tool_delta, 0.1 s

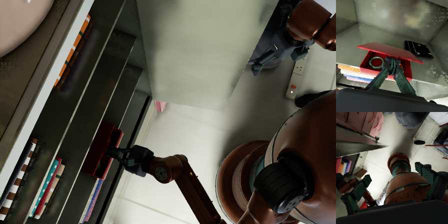R 317 1061 439, 0 100 0, 91 0 41, 138. L -239 1374 226, -85 41 32, 35 0 94, 0. Camera 1489, -1 97 26, 100 1 0

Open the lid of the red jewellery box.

R500500500 L542500537500505500501
